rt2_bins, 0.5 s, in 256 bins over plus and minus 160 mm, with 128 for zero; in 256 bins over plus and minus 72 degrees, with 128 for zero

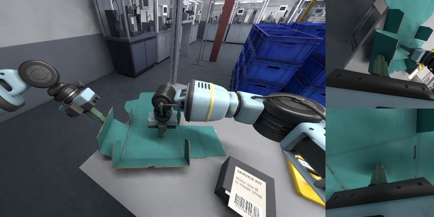R 518 9 15, 1 7 -100, 2 -100 -7, 0. L 506 229 124, 1 -47 -88, 2 -88 47, 0. Base. Head 0 41. Camera 222 0 433, 75 0 -66, 0 -100 0

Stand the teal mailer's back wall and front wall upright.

0 128 128 128 128 128 128 255 169 129 141 150 138 127 197 128 128 128 128 128
